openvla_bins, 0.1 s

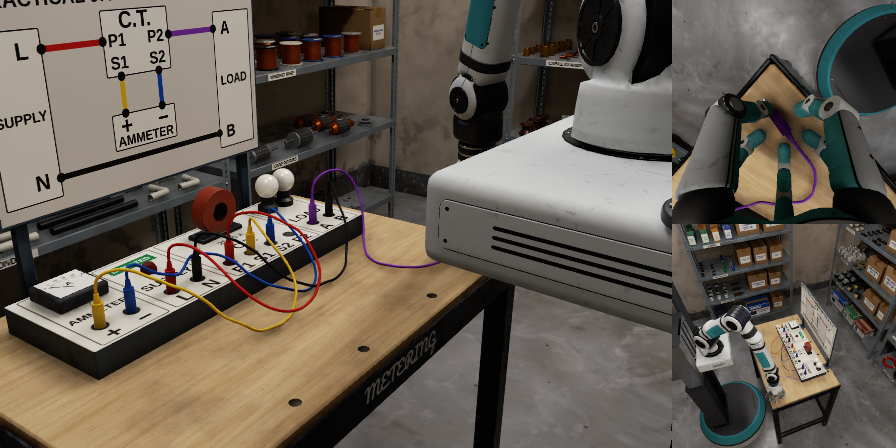R 232 33 1156, 7 90 43, -70 35 -62, 50, tips 0 -34 147, 31 -10 146, 19 27 146, -19 26 146, -31 -10 146. Base. Camera 1267, -1 -93 -36

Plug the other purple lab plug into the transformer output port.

128 128 128 128 128 128 73 128 128 128 126 129 128 127 127 128 129 127 128 130 129 128 128 128 128
